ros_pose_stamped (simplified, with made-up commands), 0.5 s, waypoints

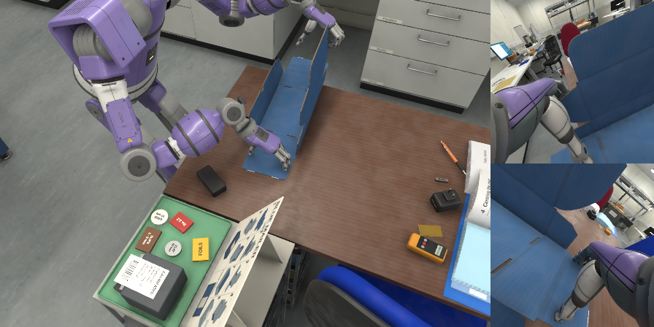R 456 -53 755, 3 0 -100, 99 12 3, 96, tips 15 -13 122, 21 105 124, 4 106 125, -13 107 121. L 474 321 916, 9 -22 -97, -99 -9 -7, 93, tips 16 26 117, 23 -80 105, 5 -84 111, -14 -78 106. Base. Camera 768 -765 1771, -29 52 -80, 90 44 -4
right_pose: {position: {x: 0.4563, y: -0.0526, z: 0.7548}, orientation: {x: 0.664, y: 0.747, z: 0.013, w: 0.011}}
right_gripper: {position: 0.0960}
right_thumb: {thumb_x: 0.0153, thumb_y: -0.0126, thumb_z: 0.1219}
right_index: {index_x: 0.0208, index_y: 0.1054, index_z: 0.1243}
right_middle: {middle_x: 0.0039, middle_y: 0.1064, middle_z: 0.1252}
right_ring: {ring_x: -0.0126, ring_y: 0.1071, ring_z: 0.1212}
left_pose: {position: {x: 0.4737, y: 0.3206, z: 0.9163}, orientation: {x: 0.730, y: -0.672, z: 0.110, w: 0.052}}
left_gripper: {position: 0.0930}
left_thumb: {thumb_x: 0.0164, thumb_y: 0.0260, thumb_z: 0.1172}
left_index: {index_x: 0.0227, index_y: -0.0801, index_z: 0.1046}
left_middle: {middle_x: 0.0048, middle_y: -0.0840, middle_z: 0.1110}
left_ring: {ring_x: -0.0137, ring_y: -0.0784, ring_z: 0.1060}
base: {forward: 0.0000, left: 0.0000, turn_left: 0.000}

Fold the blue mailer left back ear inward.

right_pose: {position: {x: 0.4557, y: -0.0539, z: 0.7454}, orientation: {x: 0.667, y: 0.745, z: 0.009, w: 0.008}}
right_gripper: {position: 0.0890}
right_thumb: {thumb_x: 0.0183, thumb_y: -0.0086, thumb_z: 0.1229}
right_index: {index_x: 0.0208, index_y: 0.1055, index_z: 0.1245}
right_middle: {middle_x: 0.0030, middle_y: 0.1048, middle_z: 0.1266}
right_ring: {ring_x: -0.0126, ring_y: 0.1073, ring_z: 0.1211}
left_pose: {position: {x: 0.5609, y: 0.3398, z: 0.8934}, orientation: {x: 0.733, y: -0.676, z: 0.080, w: -0.020}}
left_gripper: {position: 0.0928}
left_thumb: {thumb_x: 0.0162, thumb_y: 0.0259, thumb_z: 0.1176}
left_index: {index_x: 0.0227, index_y: -0.0800, index_z: 0.1046}
left_middle: {middle_x: 0.0048, middle_y: -0.0846, middle_z: 0.1113}
left_ring: {ring_x: -0.0137, ring_y: -0.0783, ring_z: 0.1060}
base: {forward: 0.0001, left: 0.0002, turn_left: 0.000}
